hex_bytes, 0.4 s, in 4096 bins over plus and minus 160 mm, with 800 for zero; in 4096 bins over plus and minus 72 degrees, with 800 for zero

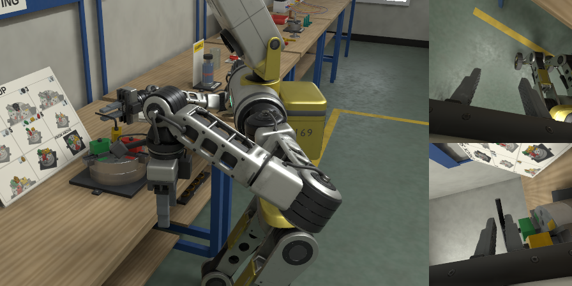R -326 560 1380, -61 2 -79, 1 100 1, 15. L -78 504 768, 0 100 0, 10 0 100, 62. Base. Camera 725, 1 43 90, 100 -2 0

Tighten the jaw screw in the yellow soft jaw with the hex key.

7FD7FD8146AD7F880CDD680080080080080080070C800800800
